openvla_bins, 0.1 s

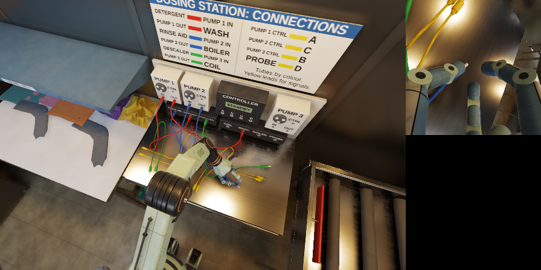R 163 222 947, 64 66 39, -24 66 -71, 25, tips 0 -21 147, 18 10 146, -18 11 146. Base. Camera 1909, -2 -48 -88

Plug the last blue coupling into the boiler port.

128 131 132 127 127 135 45 128 128 128 128 128 128 128 128 128 128 128 128
